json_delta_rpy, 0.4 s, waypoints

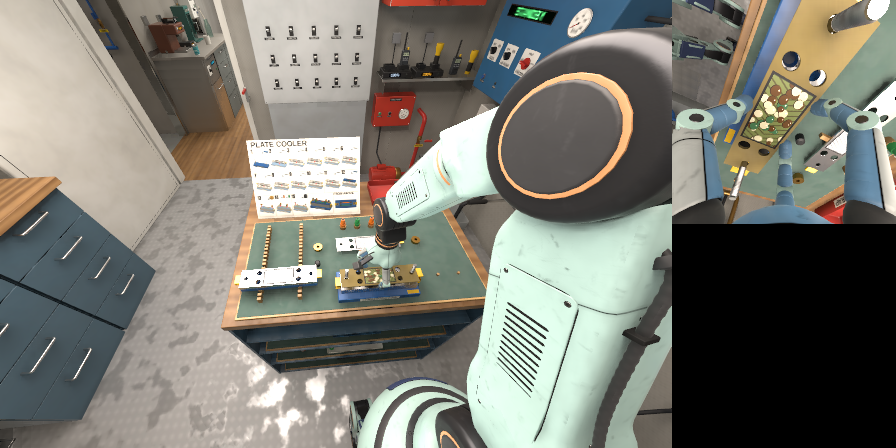R 373 50 83, 0 0 -100, 100 1 0, 69, tips 0 -47 147, 34 22 146, -34 22 147. Base. Head -5 49. Camera 46 204 680, 66 -5 -75, -8 -100 0

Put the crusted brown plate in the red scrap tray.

{"arm": {"position": {"x": -0.1, "y": 0.0, "z": 12.4}, "rotation": {"roll": 0.4, "pitch": 0.0, "yaw": 0.4}, "grip": 0.38, "thumb": {"thumb_x": 0.0, "thumb_y": 15.9, "thumb_z": -2.7}, "index": {"index_x": -3.0, "index_y": -9.8, "index_z": -1.7}, "middle": {"middle_x": 4.2, "middle_y": -8.4, "middle_z": -1.6}}, "base": {"forward": 0.1, "left": -0.1, "turn_left": 0.0}}
